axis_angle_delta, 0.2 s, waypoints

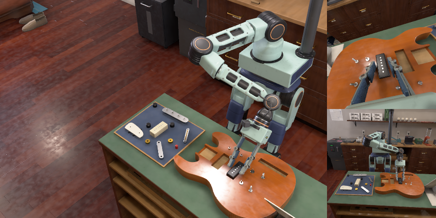R 547 214 908, 70 -2 -71, -3 -100 0, 43. Base. Camera 1390 715 2097, -51 -54 -67, -68 73 -7

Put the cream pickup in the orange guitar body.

position: 0.0 -0.1 1.3; rotation: -0.28 -0.96 -0.02 0.4; gripper: 5.2
base: 0.0 0.0 0.0
